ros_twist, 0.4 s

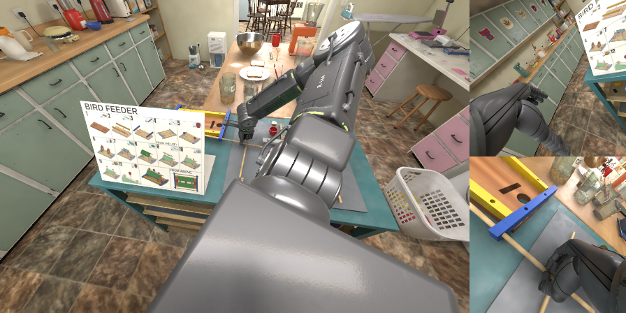R 312 -513 17, -5 29 -96, 29 -91 -29, 0, tips 14 30 90, 16 46 91, 5 37 55, -9 35 49, -18 34 44. L 532 171 192, 25 -7 -97, -93 25 -26, 81, tips 13 10 103, 18 -89 104, 3 -90 105, -11 -90 102, -24 -88 86. Base. Head -60 52. Camera 90 -66 558, 31 -53 -79, -87 -50 0

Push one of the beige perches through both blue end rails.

right_twist: {linear: {x: 0.029, y: 0.003, z: 0.011}, angular: {x: -0.01, y: 0.06, z: 0.09}}
right_gripper: {position: 0.000}
right_thumb: {thumb_x: 0.000, thumb_y: 0.000, thumb_z: 0.000}
right_index: {index_x: 0.000, index_y: 0.000, index_z: 0.000}
right_middle: {middle_x: 0.000, middle_y: 0.000, middle_z: 0.000}
right_ring: {ring_x: 0.000, ring_y: 0.000, ring_z: 0.000}
right_little: {little_x: 0.000, little_y: 0.000, little_z: 0.000}
left_twist: {linear: {x: 0.000, y: 0.000, z: 0.000}, angular: {x: 0.00, y: 0.00, z: 0.00}}
left_gripper: {position: 0.081}
left_thumb: {thumb_x: 0.000, thumb_y: 0.000, thumb_z: 0.000}
left_index: {index_x: 0.000, index_y: 0.000, index_z: 0.000}
left_middle: {middle_x: 0.000, middle_y: 0.000, middle_z: 0.000}
left_ring: {ring_x: 0.000, ring_y: 0.000, ring_z: 0.000}
left_little: {little_x: 0.000, little_y: 0.000, little_z: 0.000}
cmd_vel: {linear: {x: 0.000, y: 0.000}, angular: {z: 0.000}}
head: {pan: 0.00, tilt: 0.00}
